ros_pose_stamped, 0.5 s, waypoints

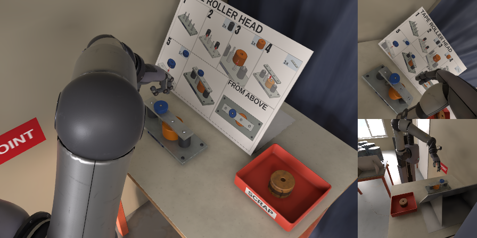R 472 -132 180, 0 0 -100, 84 -55 -1, 75, tips 12 -4 104, 20 83 106, 5 83 106, -8 34 55. Base. Camera -60 -356 747, 64 19 -75, 28 -96 0
pose: {position: {x: 0.4718, y: -0.1317, z: 0.1803}, orientation: {x: -0.880, y: -0.475, z: 0.001, w: 0.003}}
gripper: {position: 0.0746}
thumb: {thumb_x: 0.0124, thumb_y: -0.0044, thumb_z: 0.1044}
index: {index_x: 0.0202, index_y: 0.0826, index_z: 0.1055}
middle: {middle_x: 0.0050, middle_y: 0.0829, middle_z: 0.1058}
ring: {ring_x: -0.0085, ring_y: 0.0338, ring_z: 0.0554}
base: {forward: 0.0000, left: 0.0000, turn_left: 0.000}

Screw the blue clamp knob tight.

finished: true
